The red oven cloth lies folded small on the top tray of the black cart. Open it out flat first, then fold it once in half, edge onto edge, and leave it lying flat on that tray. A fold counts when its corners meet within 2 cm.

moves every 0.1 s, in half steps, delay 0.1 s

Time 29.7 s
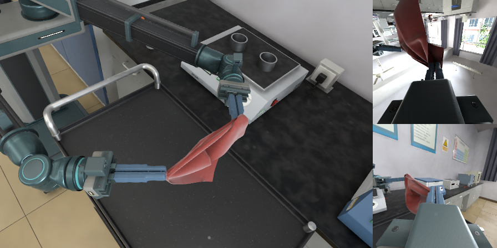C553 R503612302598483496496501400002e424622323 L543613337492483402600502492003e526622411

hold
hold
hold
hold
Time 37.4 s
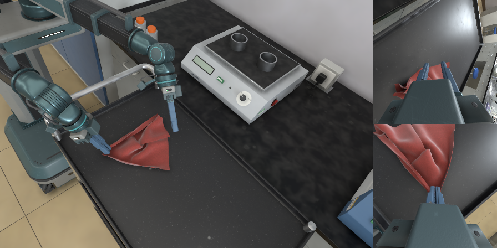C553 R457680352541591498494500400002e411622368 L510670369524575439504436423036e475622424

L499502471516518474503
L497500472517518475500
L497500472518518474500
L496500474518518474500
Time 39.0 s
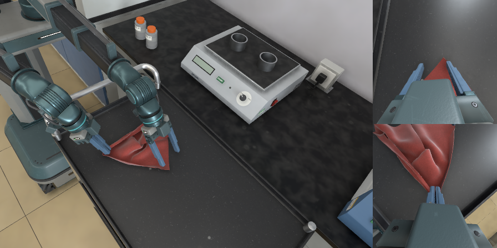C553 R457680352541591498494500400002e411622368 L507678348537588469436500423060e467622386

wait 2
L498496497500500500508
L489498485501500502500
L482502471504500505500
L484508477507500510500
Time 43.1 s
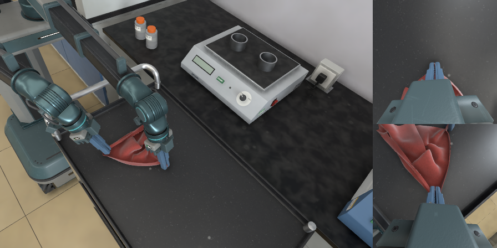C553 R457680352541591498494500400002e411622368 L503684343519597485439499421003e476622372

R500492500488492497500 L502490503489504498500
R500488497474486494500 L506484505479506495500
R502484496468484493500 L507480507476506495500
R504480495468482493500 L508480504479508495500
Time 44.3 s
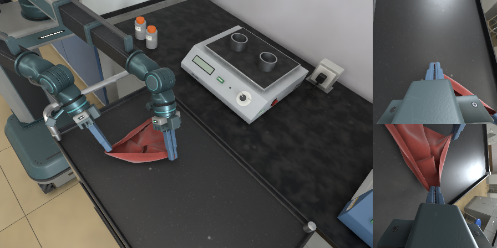C553 R461670348552575459525441423002e406623386 L509672345520579442425474439002e478623398

R507472490467488506500 L512470506482510496500
R507470490467488506500 L510470503482510496500
R509470489469488508500 L510468503482510496500
R509470489468488511500 L511468505483510497500
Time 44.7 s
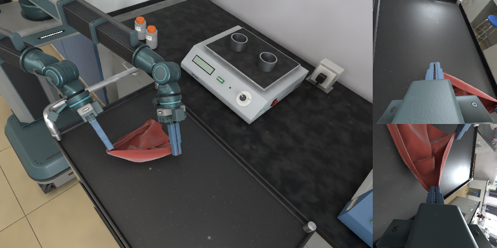C553 R463665345552567447535426442002e408622390 L512667346518570431420469448002e482622406

R511470487468490511500 L511468505483512497500
R511470487469490512500 L512468506483512497500
R511470485469492512500 L511466505483512497500
R511468485469492515500 L512466503482510496500
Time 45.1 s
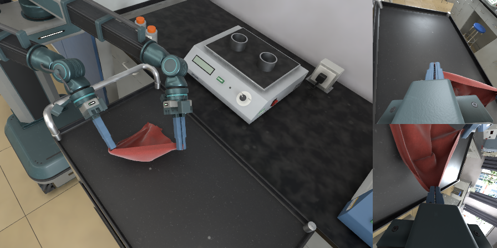C553 R465659342551558436546419464002e411622393 L515660347512560421416464460002e487622412

R514468485469492515500 L512466503484510495500
R514468485469494515500 L514464505484512495500
R514466482470494517500 L514462505482512496500
R514464482470494517500 L511462502482510496500
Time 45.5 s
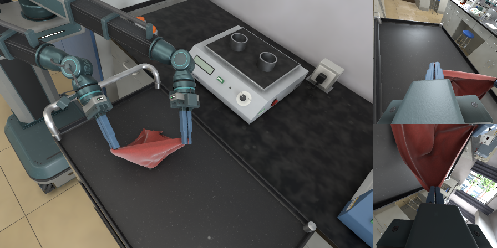C553 R468654339548549427557419483002e415622395 L518655347508550414412463470002e492622415

R515462479468496518500 L511460502483510493500
R516462481468496518500 L514460502483510493500
R516462481470496517500 L513460501483510493500
R515460479470496517500 L513458501483510493500
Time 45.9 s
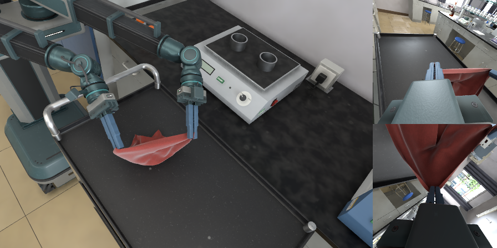C553 R472647335545538419568427503002e421622395 L521647348503538408409464482002e497622419

R515456479468498518500 L513454501481508491500
R516454481468498518500 L512454499480508490500
R516452481468498518500 L512452499480508490500
R516450481467500516500 L512450499479508491500
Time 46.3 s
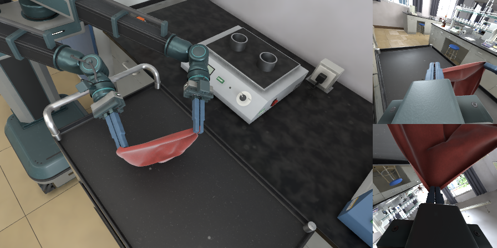C553 R477637330542523412578442522002e428622394 L525637347498523403405469494002e504622421

R516450481467500516500 L512450499477506489500
R516450481468502518500 L510450497479506488500
R516448478468502518500 L511450495479506488500
R520448476468502518500 L513448493479504488500
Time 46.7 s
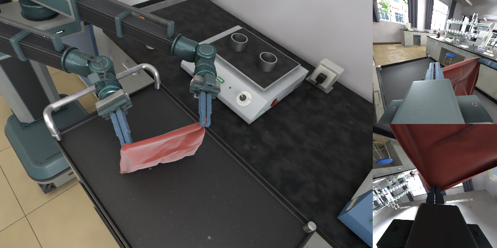C553 R481627325539507408585460533002e434622392 L528627346495507400403477504002e509622421

R523450474470504517500 L515450494479502488500
R524454472472504516500 L517454493481502487500
R527458468475504516500 L519458492483502487500
R530464463477504516500 L520464490485500489500
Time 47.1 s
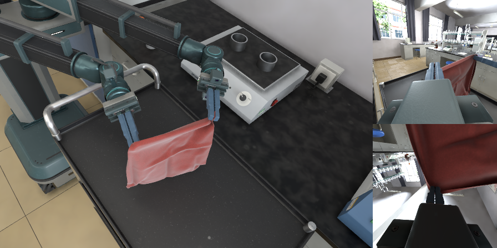C553 R487619320537494407590477537002e440622389 L531619345493494400401486508002e513622420

R537470456480502517500 L527470486487500489500
R544474448482502516500 L535474480489500488500
R551476438485502513500 L543476474492498489500
R550480436487502512500 L543480471493498490500
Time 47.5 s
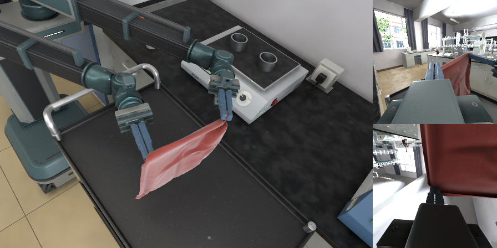C553 R496614309536485408593495537002e449622379 L538614341492485401401494509002e520622416

R531488458491502509500 L527486483495498494500
L508492497
R492494499
hold
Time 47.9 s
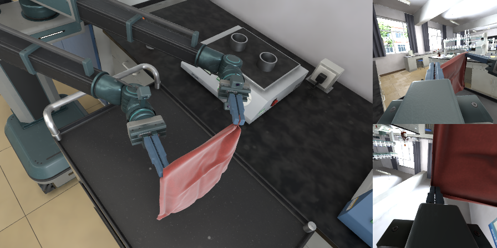C553 R502612302537483409593502537002e457622371 L544612337493483402400498508002e526622412

hold
hold
hold
hold
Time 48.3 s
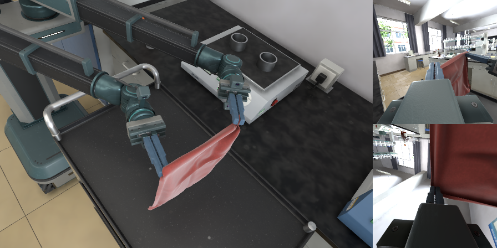C553 R502612302537483409593502537002e457622371 L544612337493483402400498508002e526622412

hold
hold
hold
hold
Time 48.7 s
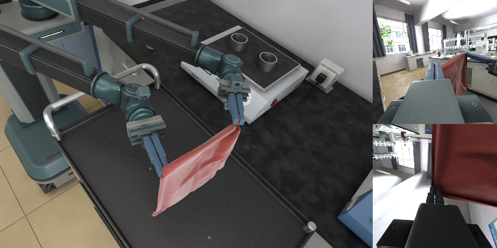C553 R502612302537483409593502537002e457622371 L544612337493483402400498508002e526622412

hold
hold
hold
hold
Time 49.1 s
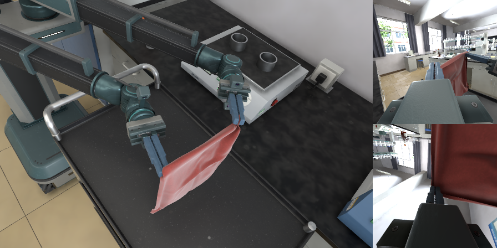C553 R502612302537483409593502537002e457622371 L544612337493483402400498508002e526622412

hold
hold
hold
hold
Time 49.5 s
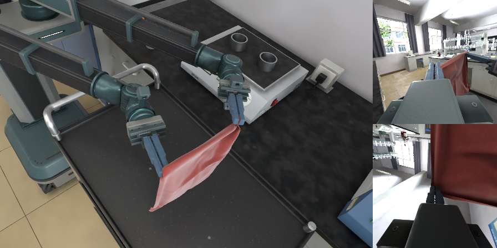C553 R502612302537483409593502537002e457622371 L544612337493483402400498508002e526622412

hold
hold
hold
R485526506513502508500 L491526511514500499500
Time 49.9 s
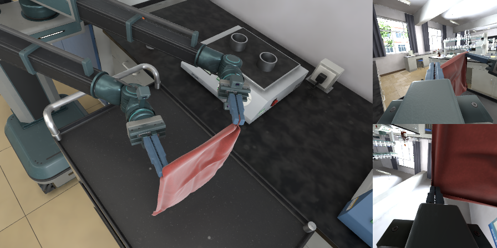C553 R502612302537483409593502537002e457622371 L544612337493483402400498508002e526622412

R476556515525502517500 L482556520528500497500
R470566524527500520500 L476566528533500498500
R467568529528500522500 L471568531533500498500
R461570535526498523500 L467570539535500497500
